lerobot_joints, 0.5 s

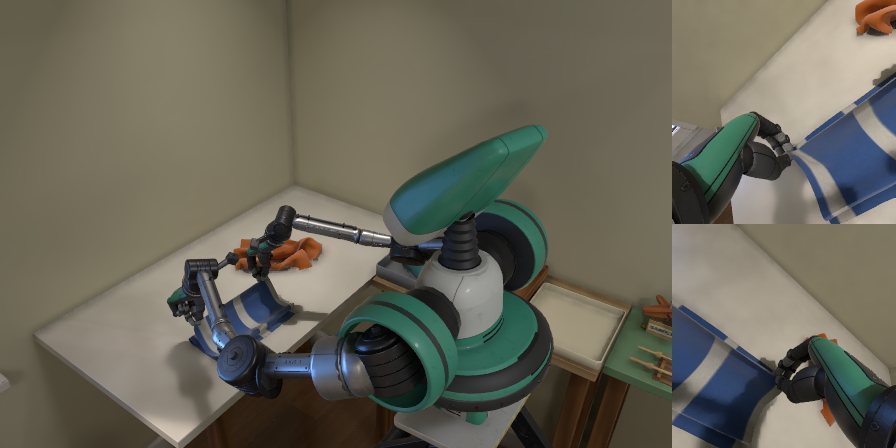R joints 63 15 -46 60 32 -72 28, 668 -120 83, -12 0 -99, 99 3 -12, 0, tips 16 44 122, 23 55 124, 6 55 124, -10 43 56, -22 42 51. L joints 67 18 -55 58 41 -68 28, 672 119 83, -12 1 -99, -99 8 12, 0, tips 15 -43 122, 23 -56 124, 6 -54 123, -10 -43 56, -22 -42 51. Torso joints 275. Base. Camera -325 833 1072, 52 -68 -51, -79 -61 0
{"right_j1.pos": 62.9, "right_j2.pos": 15.1, "right_j3.pos": -46.3, "right_j4.pos": 59.9, "right_j5.pos": 32.0, "right_j6.pos": -72.1, "right_j7.pos": 28.1, "right_grip.pos": 0, "right_thumb_x.pos": 15.8, "right_thumb_y.pos": 44.1, "right_thumb_z.pos": 122.2, "right_index_x.pos": 22.8, "right_index_y.pos": 54.6, "right_index_z.pos": 124.4, "right_middle_x.pos": 6.3, "right_middle_y.pos": 55.1, "right_middle_z.pos": 123.9, "right_ring_x.pos": -10.1, "right_ring_y.pos": 43.0, "right_ring_z.pos": 55.8, "right_little_x.pos": -22.0, "right_little_y.pos": 41.9, "right_little_z.pos": 50.7, "left_j1.pos": 67.4, "left_j2.pos": 17.6, "left_j3.pos": -55.2, "left_j4.pos": 57.8, "left_j5.pos": 40.7, "left_j6.pos": -68.1, "left_j7.pos": 27.7, "left_grip.pos": 0, "left_thumb_x.pos": 15.4, "left_thumb_y.pos": -43.5, "left_thumb_z.pos": 121.9, "left_index_x.pos": 23.1, "left_index_y.pos": -56.2, "left_index_z.pos": 124.3, "left_middle_x.pos": 5.8, "left_middle_y.pos": -54.0, "left_middle_z.pos": 123.5, "left_ring_x.pos": -10.2, "left_ring_y.pos": -43.1, "left_ring_z.pos": 56.0, "left_little_x.pos": -21.9, "left_little_y.pos": -41.7, "left_little_z.pos": 50.8, "t1.pos": 275.2, "forward.pos": 0.0, "left.pos": 0.0, "turn_left.pos": 0.0}

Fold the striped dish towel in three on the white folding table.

{"right_j1.pos": 69.5, "right_j2.pos": 6.5, "right_j3.pos": -46.2, "right_j4.pos": 37.9, "right_j5.pos": 34.1, "right_j6.pos": -67.2, "right_j7.pos": 21.0, "right_grip.pos": 0, "right_thumb_x.pos": 16.0, "right_thumb_y.pos": 50.6, "right_thumb_z.pos": 119.8, "right_index_x.pos": 22.1, "right_index_y.pos": 50.5, "right_index_z.pos": 122.9, "right_middle_x.pos": 5.8, "right_middle_y.pos": 51.9, "right_middle_z.pos": 122.4, "right_ring_x.pos": -9.8, "right_ring_y.pos": 42.8, "right_ring_z.pos": 55.6, "right_little_x.pos": -21.6, "right_little_y.pos": 42.0, "right_little_z.pos": 50.9, "left_j1.pos": 73.3, "left_j2.pos": 6.5, "left_j3.pos": -54.4, "left_j4.pos": 32.9, "left_j5.pos": 44.0, "left_j6.pos": -63.5, "left_j7.pos": 17.9, "left_grip.pos": 0, "left_thumb_x.pos": 16.8, "left_thumb_y.pos": -49.9, "left_thumb_z.pos": 119.3, "left_index_x.pos": 22.3, "left_index_y.pos": -51.6, "left_index_z.pos": 122.6, "left_middle_x.pos": 5.6, "left_middle_y.pos": -52.1, "left_middle_z.pos": 122.4, "left_ring_x.pos": -10.6, "left_ring_y.pos": -42.7, "left_ring_z.pos": 55.5, "left_little_x.pos": -21.5, "left_little_y.pos": -41.7, "left_little_z.pos": 50.7, "t1.pos": 275.2, "forward.pos": -0.1, "left.pos": 0.0, "turn_left.pos": 0.0}
